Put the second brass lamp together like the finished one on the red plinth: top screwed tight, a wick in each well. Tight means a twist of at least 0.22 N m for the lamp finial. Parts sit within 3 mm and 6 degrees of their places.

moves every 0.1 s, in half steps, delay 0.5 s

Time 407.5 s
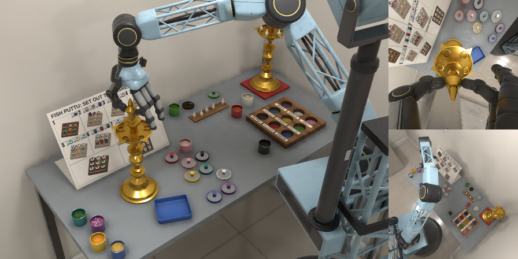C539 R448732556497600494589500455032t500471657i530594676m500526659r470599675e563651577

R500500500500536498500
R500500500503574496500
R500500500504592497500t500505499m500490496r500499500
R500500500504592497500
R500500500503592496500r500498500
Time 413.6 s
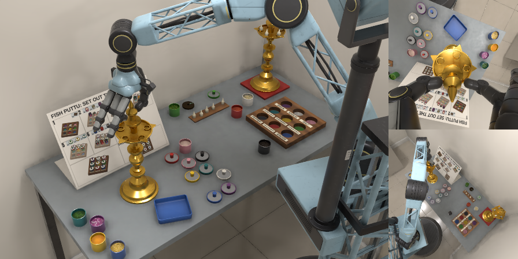C539 R448734556500600500455501411044t500466658i530624657m500532660r470625657e561643559

R502500500498408502500
R502500500498408502500
R500500498498406500500
R502500500500406500500t500502500m500499500
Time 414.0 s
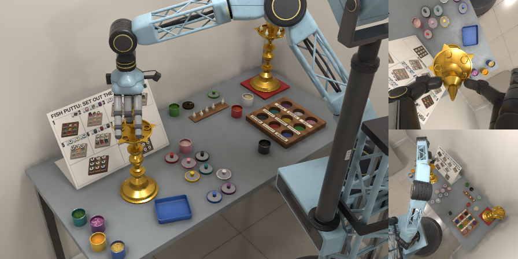C539 R448734556500600500529500404044t500465658i530624657m500532660r470625657e561646565

R500500500500422502500t500506500m500496500
R502500500500446502500m500495500
R502498500500470500500t500505500m500495500
Rt500499500m500495500
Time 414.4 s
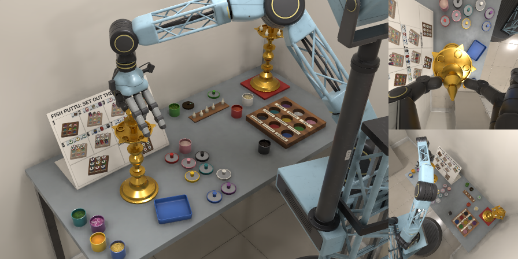C539 R448734556500600500582500443044t500465658i530624657m500532660r470625657e561650572

Rt500499500m500499500
Rt500502499i500497503m500496498r500496503
R500500500500504500500t500505498i500493506m500493497r500493506
R500500500500532500500t500506498m500492497r500493506
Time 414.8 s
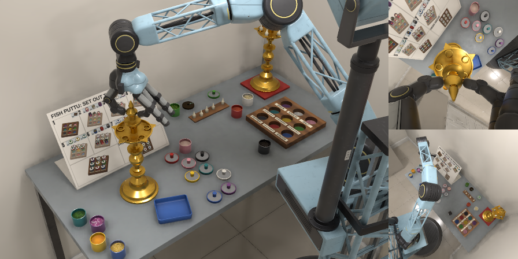C539 R448734556500600500598500481036t500469658i530624657m500529660r470625657e561652576

R502500500500568500500t500506498i500492506m500491497r500492506e504486484
R502500500500592500500i500492506m500491497r500492506
R504500501500598498500t500506498i500492506r500492506
R504500501502598498500i500492505r500492505
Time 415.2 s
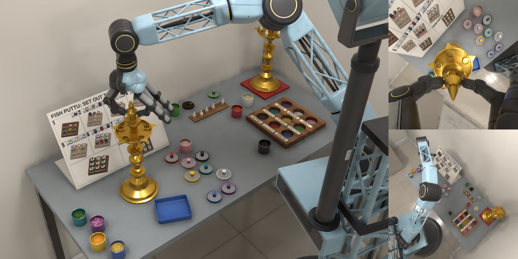C539 R448734556500600500599500483035t500469658i530624658m500527660r470622659e561652576

R504500501502596498500i500492505r500492505
R504500501500596498500i500492505r500492505
R504500499500598498500i500492505r500492505
R504500499500598500500
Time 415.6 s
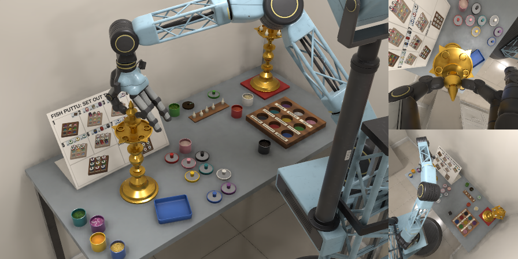C539 R448734556500600500579500439032t500470657i530614666m500526659r470613666e561649571

R506500499500596500500
R506500499500594498500
R504500499500594498500
R503500496502594498500
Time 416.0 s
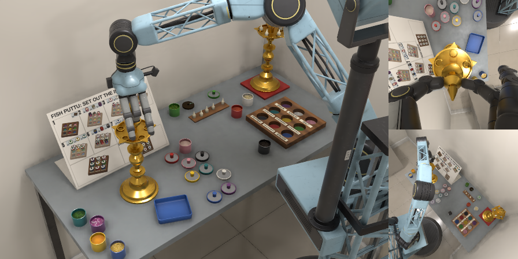C539 R448734556500600500514500401032t500470657i530603673m500525659r470603673e561645564

R504500497502594498500
R504500497502592498500
R504500497500592500500
R505500495500592500500
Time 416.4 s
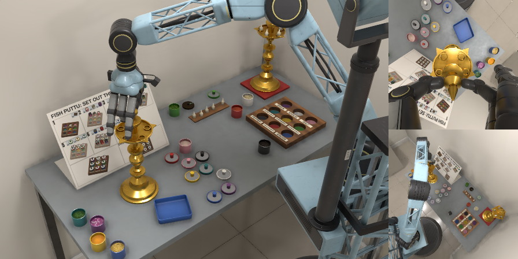C539 R448734557500600500448500414032t500470657i530600675m500526659r470599675e561642557

R503500494500594500500
R503500492502594498500
R503500494502592498500
R501502494500592498500
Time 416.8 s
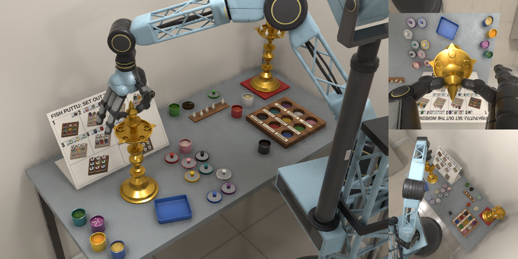C539 R448734557500600500407500464032t500471658i530600675m500526659r470599675e560640551

R501500494500592498500
R499500494500592498500
R499500494502592498500
R499500494502594500500
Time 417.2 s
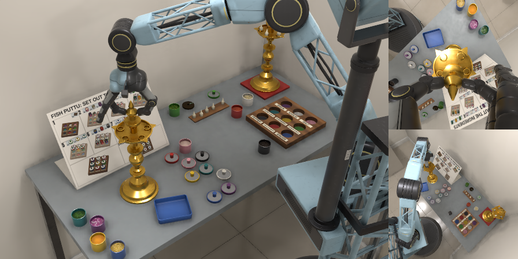C539 R448734557500600500402500522033t500471658i530600675m500526659r470599675e560638546

R499502494502594500500
R499500494500592498500
R497502496500592498500
R497502496500594498500
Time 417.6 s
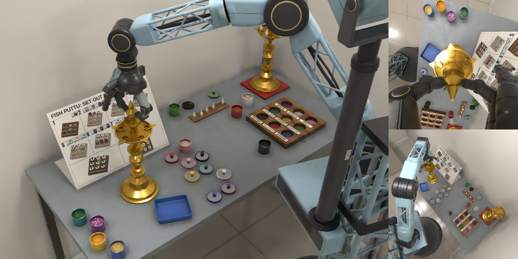C539 R449734557500600500443500582032t500471658i530600675m500526659r470599675e559637540

R499500496500594500500
R496502497500592498500
R498500498500592498500t500504498m500491497
R496502497500578498500t500502499m500496499
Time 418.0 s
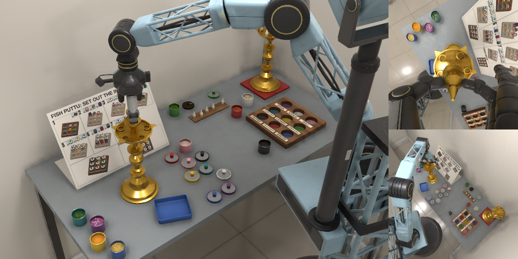C539 R449734557500600500506500600032t500471657i530600675m500526659r470599675e558637535

R498500498502556500500t500499500m500499500
R498500500500506500500m500501500
R500502500500450500500t500499500
R500502502500414500500t500499500
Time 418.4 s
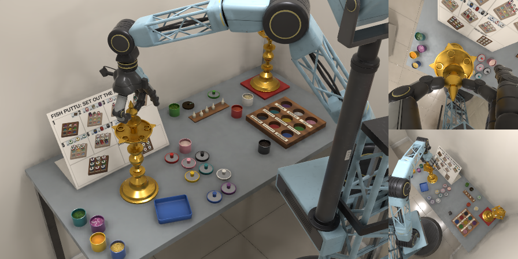C539 R449734556500600500566500575032t500471657i530600675m500527659r470599675e557637530

R500500500500404502500t500497500m500501500
R500498500498406502500t500495500m500504499
R500500500500406502500t500496500
R500500500500406500500
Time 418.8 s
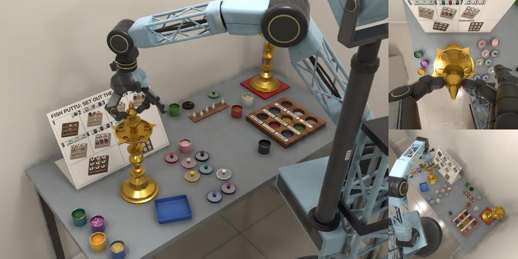C539 R449734556500600500572500569036t500470657i530600675m500529660r470599675e557637529

R502500500500406500500i500511493m500501500r500511493
R502500502498406500500i500518488m500500501r500515491
R502500502498406502500i500519487r500515490
R500500500498406502500i500514489r500513490e505504535
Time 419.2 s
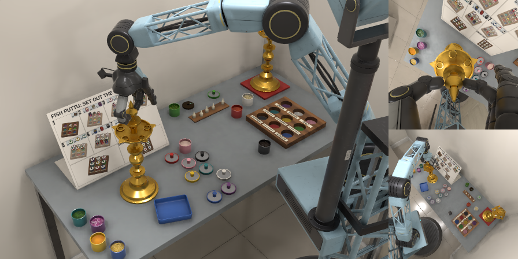C539 R449734557500600500521500598041t500467657i530600675m500531659r470599675e558637534

R500498500500406502500i500509493r500506495
R500500500500406502500r500507494
R500498498500406500500i500503497r500506495
R500498500500406500500r500506495
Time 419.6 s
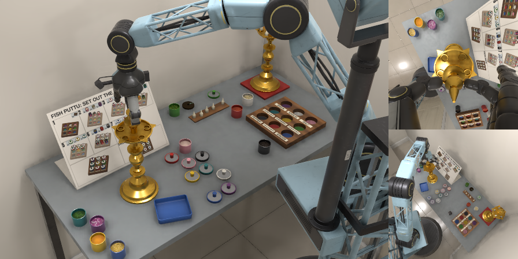C539 R449734557500600500448500585044t500466657i530615665m500533660r470614666e559637539

R500500502498406500500i500501499
R502502500498406500500i500503497r500504497
R502500500498406502500i500503497r500505496
R500498498500406502500i500505496r500505496
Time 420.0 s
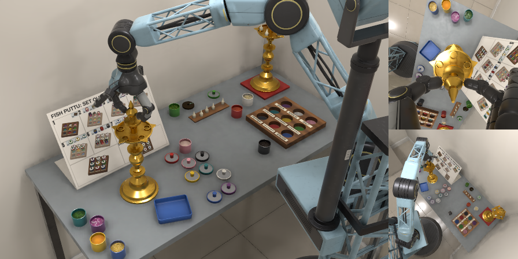C539 R448734556500600500409500542044t500466657i530624658m500533660r470615665e560638546

R500498500500406502500i500503497r500505495
R500500500500406500500
R500500500500406500500i500504496
R500500500498406502500i500503497
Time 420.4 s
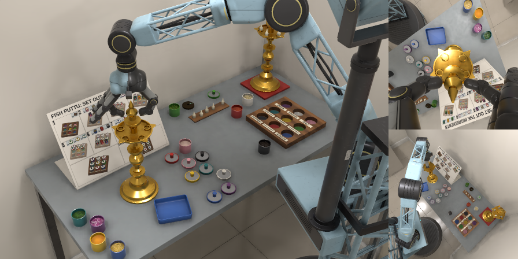C539 R448734556500600500406500467044t500466657i530621661m500533660r470619662e561640552

R502500498498406502500
R502500500500406500500
R502500498500406500500i500503497
R500500500500406502500
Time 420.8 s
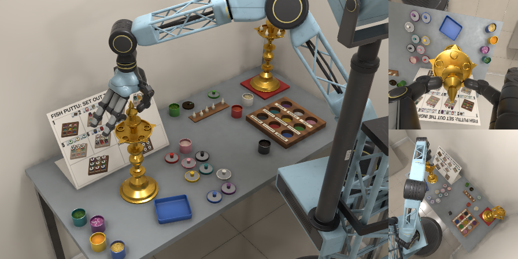C539 R448734556500600500440500420044t500466657i530620661m500533660r470624658e561642557

R502500502498406502500i500503497
R502500500498406502500i500503497
R500500500500406500500i500503497
R502500498500406502500
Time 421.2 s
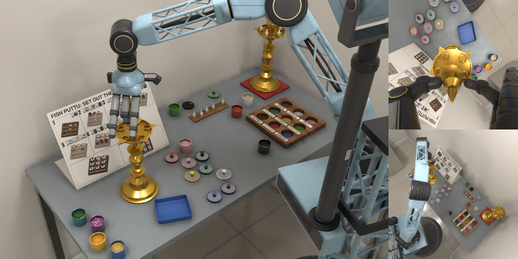C539 R448734556500600500503500400044t500466657i530619662m500533660r470624657e561644563

R502500500500406502500
R502500500498418500500t500505500i500509492m500497500e498526534
R500500500500438500500t500506500i500509492m500495500
R500500500500464500500
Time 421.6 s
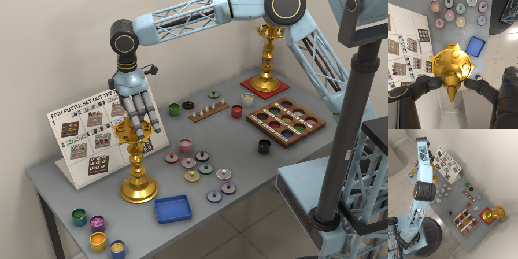C539 R448734556500600500572500430044t500466657i530617664m500533660r470624657e562648570

R502498500500484500500t500499500m500495500
Rt500499500m500499500
Rt500501499i500503497m500498499r500498502
Rt500505499i500500499m500495498r500495504
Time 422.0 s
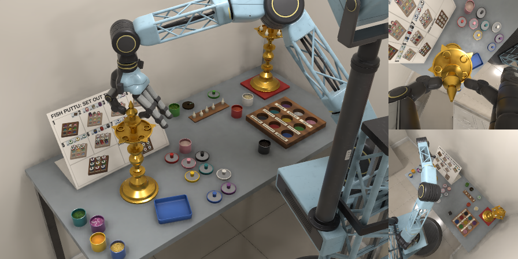C539 R448734556500600500598500481039t500468657i530619662m500530660r470624657e561653576

R500500498500522500500t500506498i500496503m500492496r500493506
R500500498500556500500i500494504r500492506
R500500498500584500500t500507498i500495504m500491497r500492506
R500500500500594498500i500497502r500492506
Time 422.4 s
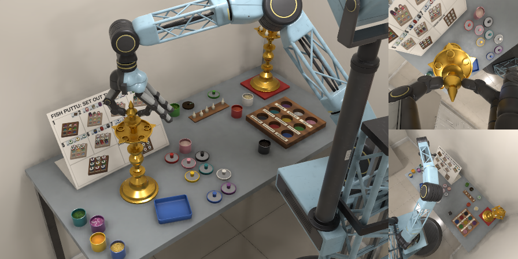C539 R449734556500600500599500488036t500468658i530619662m500527660r470624658e561653577

R500500500502596498500m500492498r500492505
R500500500502596498500i500499500r500492505
R502500498502594498500i500497502m500492497r500492505
R502500500500594500500i500495503r500492505
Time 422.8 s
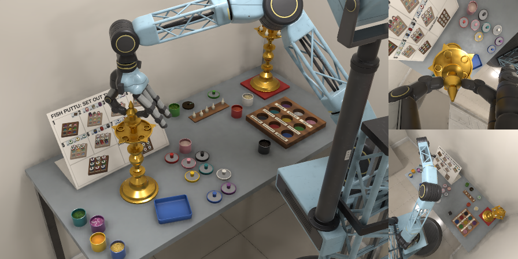C539 R448734556500600500590500456033t500469657i530609669m500525659r470616664e561650574

R502500500500594500500i500495503r500492504
R502500498500594498500i500497501r500491504
R502500498500594498500i500498501
R502500498502594498500i500497501r500496502e501488474
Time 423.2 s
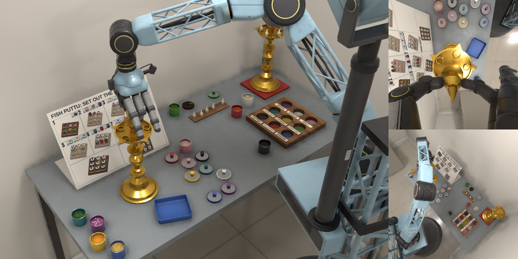C539 R448734556500600500542500409033t500470658i530608670m500525659r470606670e561646566

R502500498502594500500i500495502
R502502498500594498500
R504500499500594498500i500495502
R502502498500594498500
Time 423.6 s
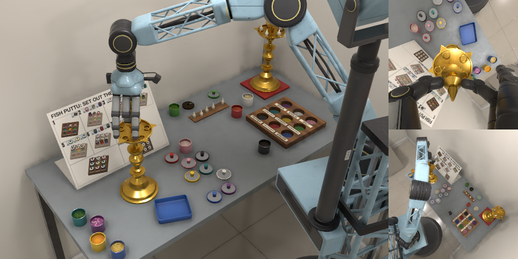C539 R448734557500600500468500405033t500470658i530603673m500525659r470596675e561643560

R503500496502594500500
R503500496502594500500
R503502496500594498500
R503502496500594498500
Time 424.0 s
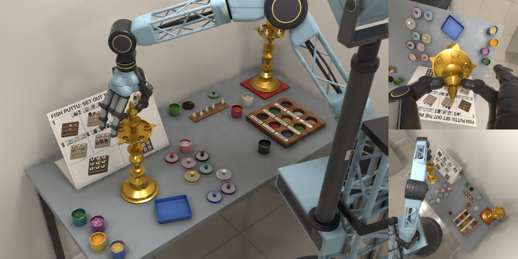C539 R448734557500600500421500439033t500470658i530597675m500525659r470595676e560641555

R503502496500594498500
R503500496502594498500
R501502496500594498500
R501502496500594498500
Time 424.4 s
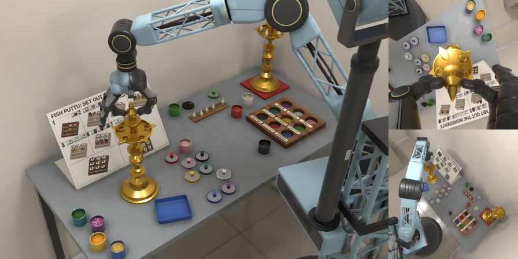C539 R448734557500600500401500511033t500470658i530595676m500526659r470594676e560639549

R501500496500594498500
R501502496502594498500
R499502496502594498500
R499502496500594500500
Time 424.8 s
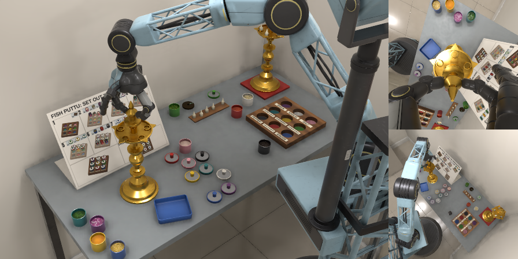C539 R448734557500600500423500564033t500471658i530595676m500526659r470594676e559638543

R499502496500594500500
R501500496500594498500
R499502496500594498500
R499502496500594498500
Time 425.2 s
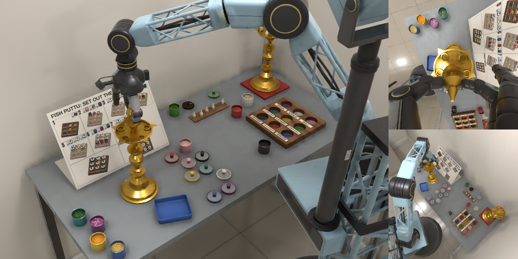C539 R449734557500600500489500599033t500471658i530595676m500526659r470594676e559637537

R498500498502586498500t500503499m500494499
R498502498500566498500t500501500m500499500
R500502498500528500500t500499500m500500499
R500502498500472500500m500500499
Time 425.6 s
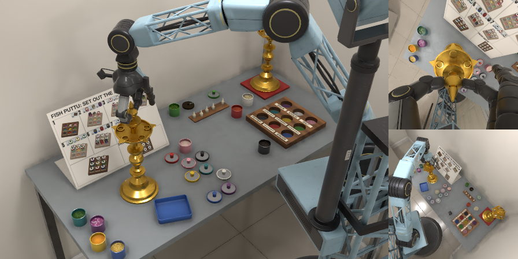C539 R449734557500600500546500589033t500471658i530595676m500526659r470594676e558637532

R500502500500426500500t500498500
R500502500500406502500t500498500m500501500
R500500502500404502500t500495500m500503500
R500498500500404502500m500504500
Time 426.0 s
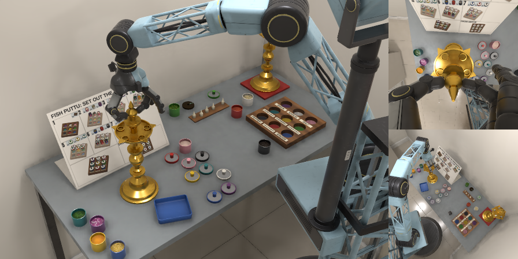C539 R449734557500600500580500561035t500470658i530595676m500528659r470594676e557637529

R500500500500406500500
R500500502500406500500i500508496m500501500r500509496
R500500500498406500500i500518490r500519490
R502498500498406502500i500520488r500520489
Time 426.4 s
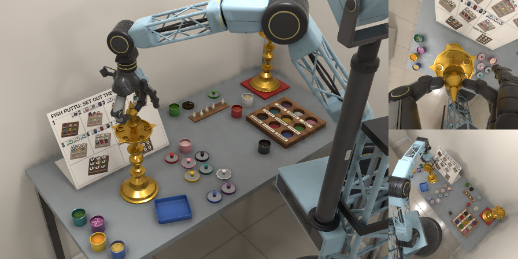C539 R449735557500600500535500594039t500468658i530595676m500530659r470594676e558637533

R502500502498406502500i500518488r500516489
R502500500500406502500i500513490m500500501r500511491
R500500500500406500500r500505496
R500500500500406500500i500505496r500510491
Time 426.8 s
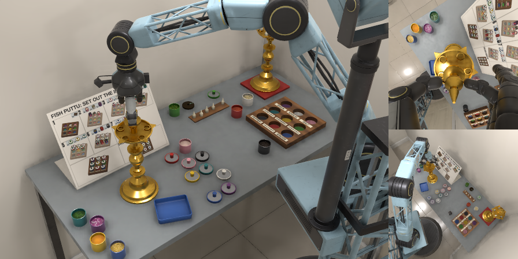C539 R448734556500600500460500592044t500465658i530607670m500532659r470607670e558637538

R500498500498406502500r500509492
R500498500498406502500i500501499r500505496
R500500500500406500500r500505496
R500500500500406500500r500503497
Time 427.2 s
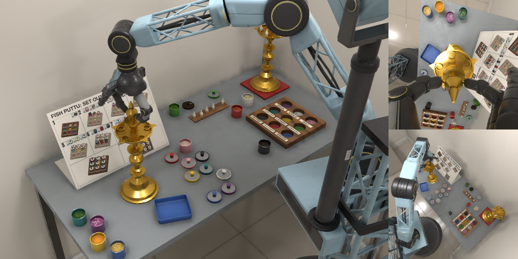C539 R448735557500600500416500554045t500465658i530622659m500533660r470617664e560638543

R502500500500406500500r500501499
R502498502498406502500r500501499
R500500500498406502500r500503497
R500500500500406502500r500503497
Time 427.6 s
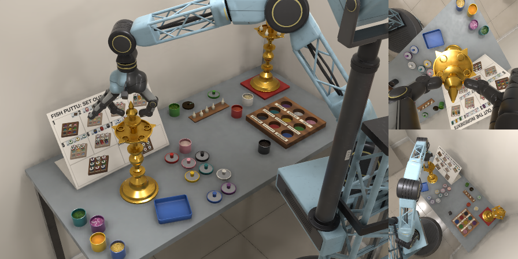C539 R448735556500600500402500481045t500465658i530624657m500533660r470624658e560639549

R502500498500406500500
R502500498500406500500
R500500500498406500500e501518538
R500500502498406502500
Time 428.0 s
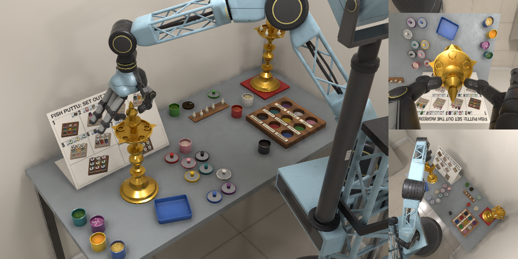C539 R448734557500600500435500424045t500465658i530624657m500533660r470623659e561641555

R500500500498406502500
R502500498500406502500
R502500498500406502500
R502500502500406502500
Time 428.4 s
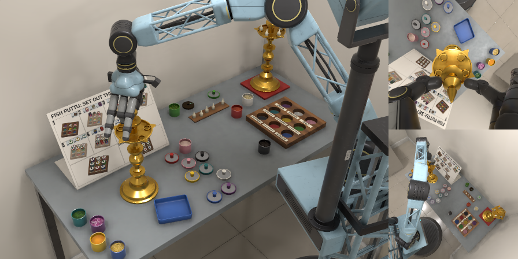C539 R448734556500600500498500400045t500465658i530624657m500533660r470623659e561644561

R500500500500406500500
R500500500500408500500
R500498498498412500500t500504500m500498500r500502498
R502500500498430502500t500507500m500495500
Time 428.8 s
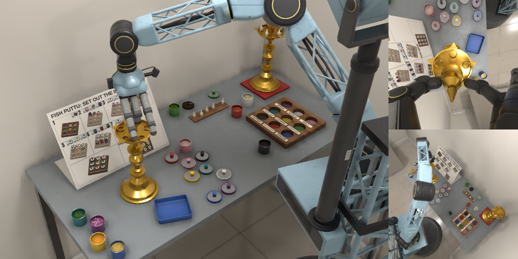C539 R448734556500600500561500421045t500465658i530624657m500533660r470623659e562647568

R502500500500452502500m500495500
R502500500500476500500m500495500
Rt500499500m500499500
Rt500501499i500498502m500497499r500502498
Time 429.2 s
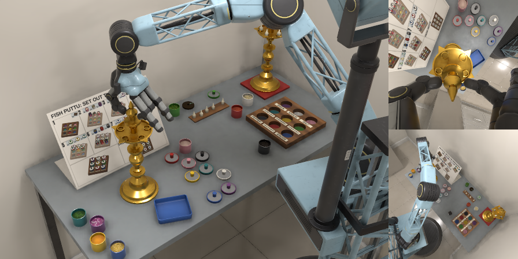C539 R448734556500600500596500473042t500466658i530624657m500532660r470622659e561651575

R502500498t500504498i500493506m500494497r500498501
R500500498500510500500t500506498i500493506m500491496r500494505
R500500498500542500500t500506498i500492506r500493506
R500498498502574500500t500507498i500492506m500491497r500494504
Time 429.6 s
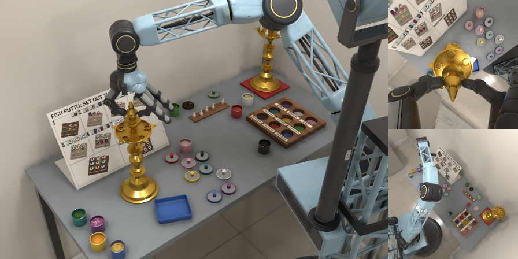C539 R448734557500600500599500489036t500469658i530624657m500528660r470622660e561653577

R500498498502592498500i500492506r500495504
R500500498500596498500i500492505r500495503e502482472
R500500500500596500500i500492505r500494504
R502500500500594498500i500492505
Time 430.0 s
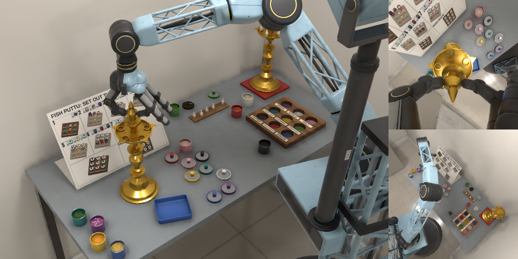C539 R448735556500600500595500470033t500470658i530616664m500526659r470614666e561652576

R502500498502594498500i500492505r500495503
R502500498502594498500i500492504r500497501
R502500498500594500500
R502500498500596498500r500498501
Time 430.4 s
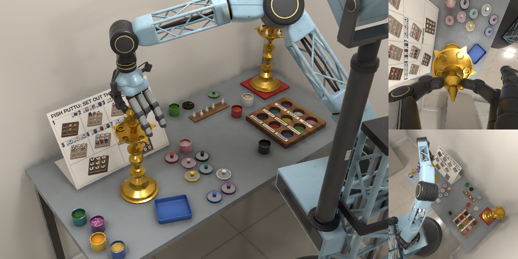C539 R448735556500600500556500417033t500470658i530606670m500526660r470607671e561648570

R502500498500596498500i500496501r500495502
R502500498502594498500
R502500498502594500500
R502500498500594500500r500496502
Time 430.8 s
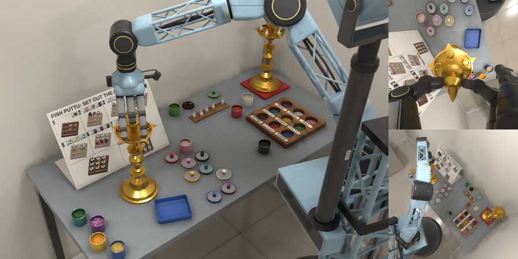C539 R448735556500600500500500400033t500470658i530598675m500526660r470603673e561644563

R502500498500594500500
R502500498500594498500
R503500496502596498500
R503500496502596498500
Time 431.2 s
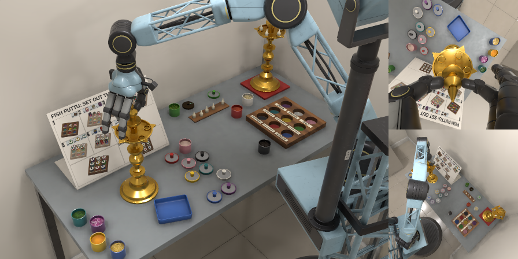C539 R448735557500600500431500428033t500470658i530594676m500526660r470597675e561642556

R503500496500594498500
R501500496500594500500
R501500496500594500500
R501500496502594498500
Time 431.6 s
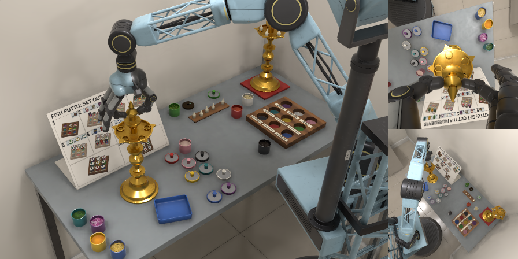C539 R448735557500600500401500487033t500470658i530594676m500526660r470595677e560640550

R501500496500594498500
R501500496500594498500
R501500496500594498500
R499500496502594498500
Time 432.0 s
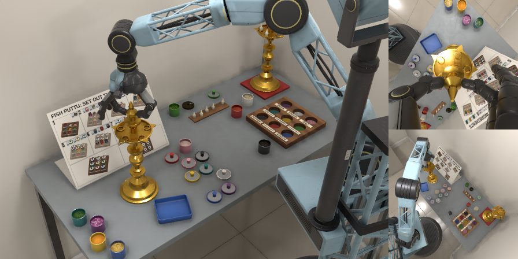C539 R448735557500600500415500552033t500470658i530594676m500526660r470595677e560638544

R499500496502596498500
R499500496502596500500
R498502498500594500500
R498500498500594498500
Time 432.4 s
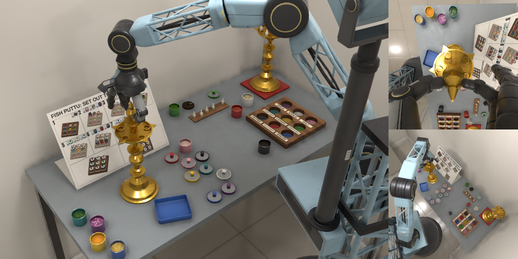C539 R449735557500600499458501591033t500471658i530594676m500526660r470594677e559638539

R498502498500594498500
R498502498502592498500t500504498m500492497
R500500498500576500500t500501499m500497499
R498502498500550498500t500499500m500500501
